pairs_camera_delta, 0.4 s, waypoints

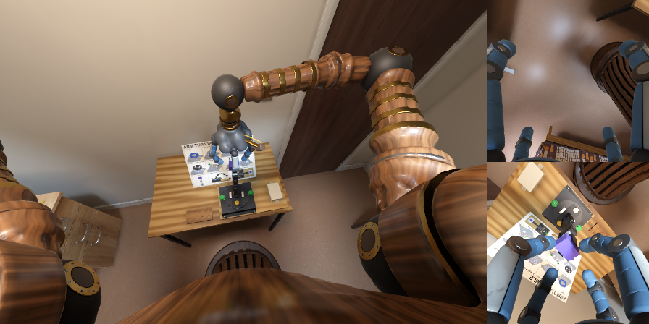R -39 -14 635, 0 55 83, -98 15 -11, 70, tips 0 -40 185, 37 0 179, 0 49 184, -38 0 179. L -661 473 367, 0 54 84, 19 -82 53, 195, tips 0 110 179, 110 0 179, 0 -110 179, -110 0 179. Base. Camera 988, 0 -55 -84

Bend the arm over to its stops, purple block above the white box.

R: position x=+0 y=+0 z=+0 grip=+65 thumb thumb_x=+0 thumb_y=-42 thumb_z=+1 index index_x=+0 index_y=+0 index_z=+0 middle middle_x=+0 middle_y=+27 middle_z=+2 ring ring_x=+0 ring_y=+0 ring_z=+0 | L: position x=+0 y=+0 z=+0 | base forward=+0 left=+0 turn_left=+0.0
